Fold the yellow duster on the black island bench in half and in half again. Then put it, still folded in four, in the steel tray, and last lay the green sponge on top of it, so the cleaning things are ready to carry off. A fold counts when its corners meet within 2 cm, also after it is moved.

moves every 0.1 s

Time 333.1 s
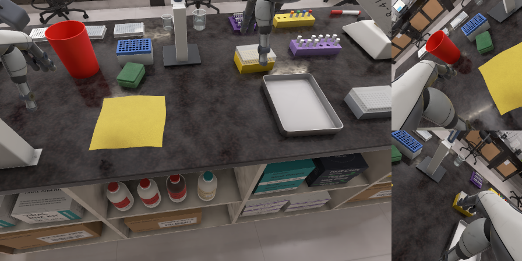C553 R529562351500600500485500599096t515488623i521606624m504606625r487607622l472604602e585548299 L422575331500600499516499401096t515512623i521394624m504394625r487393622l472396602e398565259

hold
R500497500 L500497500
R500491500e500491500 L500491500e500491500
R500482500e500482500 L500482500e500482500
R500476500e500477500 L500476500e500477500
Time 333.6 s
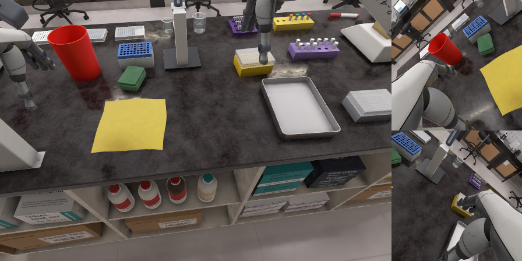C553 R529561351500600500485500599096t515488623i521606624m504606625r487607622l472604602e585549299 L422574331500600499516499401096t515512623i521394624m504394625r487393622l472396602e398566260

R500474500e499476501 L500474500e500476502
R500478500e499479501 L500478500e500480501
R500481500e500481500 L500481500e500482500
R500486500e501483499 L500485500e500483498
R500493500e502489499 Le499488497
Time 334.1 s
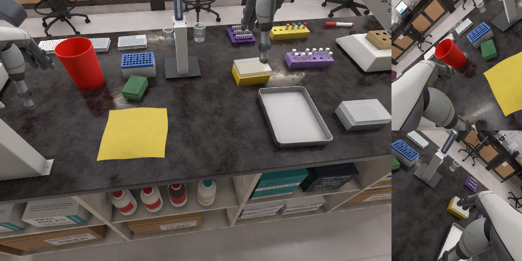C553 R529561351500600500485500599096t515488623i521606624m504606625r487607622l472604602e585548299 L422574331500600499516499401096t515512623i521394624m504394625r487393622l472396602e398566260

hold
L500501500
R500499500
hold
hold
Li499500500m500505500r500501500
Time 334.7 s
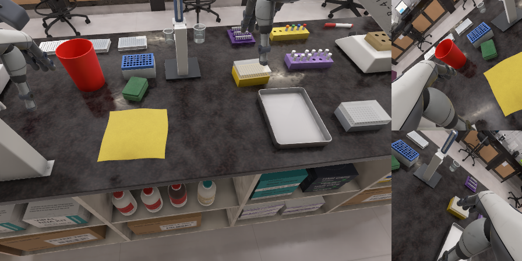C553 R529562351500600500485500599096t515488623i521606624m504606625r487607622l472604602e585547298 L422575331500600499516499401096t515512623i521394624m504394625r487393622l472396602e398565259

Li497500500m500529496r500518501l500505503
Li496500500m501553477r500547490l503533507
Li495500500m502552460r502562461l507560489
Lm502531456r503543450l507557460
Lm501510472r502518458l502529454
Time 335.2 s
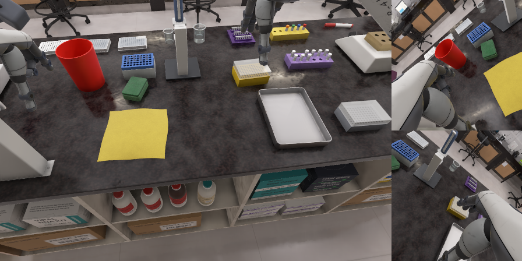C553 R529562351500600500485500599096t515488623i521606624m504606625r487607622l472604602e585547298 L422575331500600499516499401072t515512623i516395624m506455587r489458586l478457591e398565259

Lm500501489r501502481l501505472
Lm500500496
Lr500500498l501500498
Lr500500498l501500498
Ri499500500m500493500r500499500
Ri497500500m500467494r500480501l501492504 Ll500500498
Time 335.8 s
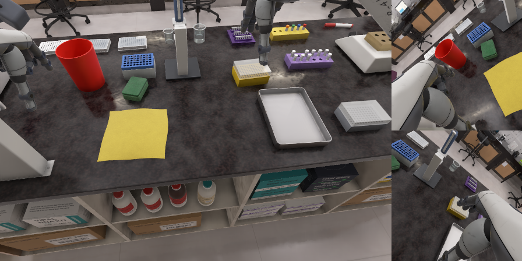C553 R529562351500600500485500599096t515488623i521606624m504605625r487606622l472604602e585547298 L422575331500600499516499401072t515512623i515395624m506456574r490460566l479461562e398565259

Ri495500500m501445473r501448487l503463506
Ri495500500m502450457r502438457l507439486
Rm502473461r502459447l506447460
Rr502487461l504474456
Rm500498493r501499488l500496474
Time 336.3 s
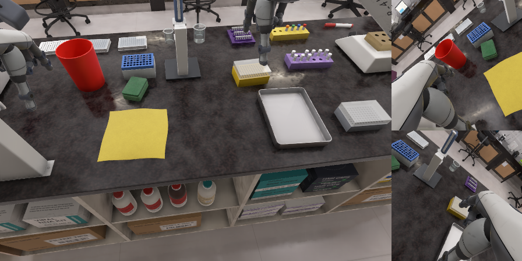C553 R529562351500600500485500599072t515488623i515605624m506544580r490540571l479538571e585547298 L422575331500600499516499401072t515512623i515395624m506456574r490460566l479461560e398565259

Rm500499495r500500498l500500492
Rr500500498l501500498
Rr500500496l501501496
Rm500500499r500500498l500501497
Rr500500499l500500498
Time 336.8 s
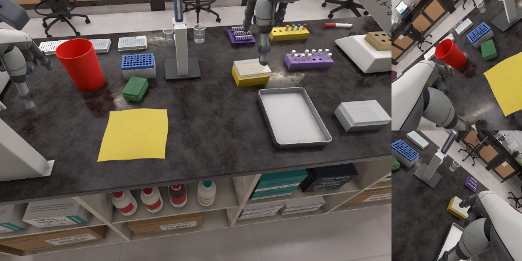C553 R529562351500600500485500599072t515488623i515605624m506543575r490540566l479539560e585547298 L422575331500600499516499401072t515512623i515395624m506456574r490460566l479461560e398565259

Rl500500499
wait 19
R499500500
R496501500499500502500
R492504499499501505500
R487506499498502508500
R482508498496502510500
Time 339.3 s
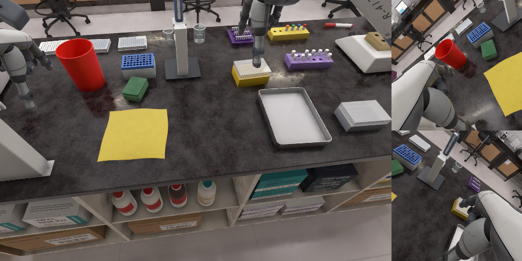C553 R525563350493600498486501599072t515488623i515605624m506543575r490540566l479539560e585549299 L422575331500600499516499401072t515512623i515395624m506456574r490460566l479461560e398565259

R476509497495502513500e497505502
R471510495493504517500e498505501
R467511493491505520500e496509502
R463512491488506522500e494511503
R460511489485507524500e495512502
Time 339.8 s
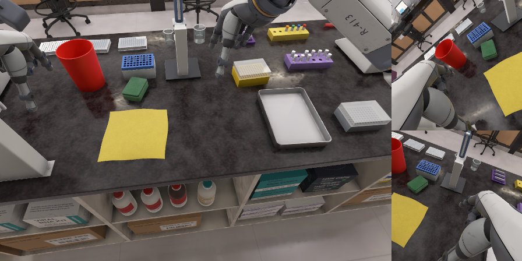C553 R508569346461591485491513599072t515488623i515605624m506543575r490540566l479539560e582553300 L422575331500600499516499401072t515512623i515395624m506456574r490460566l479461560e398565259

R459508487483508526500e494514502
R458506485480510527500e495515501
R458504483475512529500e493517501
R458501483470513530500e493519500
R459497483466514530500e492519500
